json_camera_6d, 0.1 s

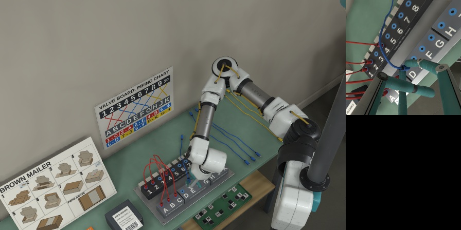R 67 272 1685, -28 37 88, 64 76 -12, 38, tips 0 54 154, 11 3 200, -11 4 200. Base. Camera 1565, -2 -67 -74
{"arm": {"position": [0.067, 0.272, 1.685], "rotation": [0.714, -0.532, 0.454, 0.640, 0.760, -0.115], "gripper": 0.038, "thumb": [0.000, 0.054, 0.154], "index": [0.011, 0.003, 0.200], "middle": [-0.011, 0.004, 0.200]}, "base": [0.000, 0.000, 0.000]}

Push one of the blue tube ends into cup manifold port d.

{"arm": {"position": [0.055, 0.306, 1.683], "rotation": [0.715, -0.530, 0.457, 0.620, 0.782, -0.062], "gripper": 0.023, "thumb": [0.000, 0.053, 0.154], "index": [0.002, 0.001, 0.197], "middle": [-0.003, 0.004, 0.198]}, "base": [0.000, 0.000, 0.000]}
